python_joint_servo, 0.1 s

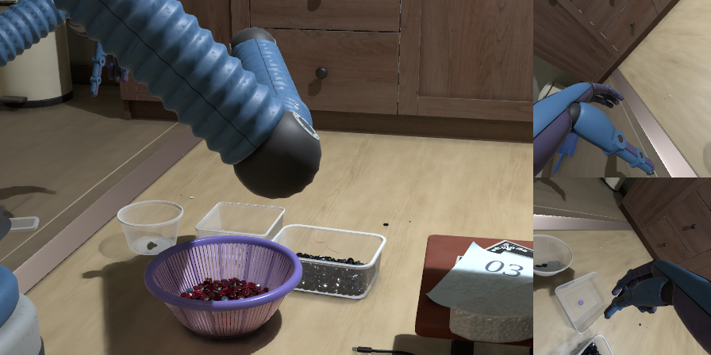R joints 40 43 -18 105 41 -60 4, 745 -383 233, -1 0 -100, 94 34 -1, 24, tips 15 18 144, 23 58 142, 6 57 142, -9 32 71. L joints 60 0 -30 90 -4 -84 30, 875 -30 313, -1 0 -100, -100 0 1, 116, tips 15 27 139, 23 -111 142, 6 -111 142, -11 -112 137. Torso joints 4. Camera -838 -897 781, 90 27 -35, 28 -96 -2
right.servo_j([0.693, 0.757, -0.312, 1.837, 0.723, -1.054, 0.073])
right.gripper.move(0.024)
right.move_thumb(0.015, 0.018, 0.144)
right.move_index(0.023, 0.058, 0.142)
right.move_middle(0.006, 0.057, 0.142)
right.move_ring(-0.009, 0.032, 0.071)
left.servo_j([1.056, -0.002, -0.527, 1.577, -0.068, -1.462, 0.530])
left.gripper.move(0.116)
left.move_thumb(0.015, 0.027, 0.139)
left.move_index(0.023, -0.111, 0.142)
left.move_middle(0.006, -0.111, 0.142)
left.move_ring(-0.011, -0.112, 0.137)
torso.move(0.004)

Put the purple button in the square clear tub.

finish()
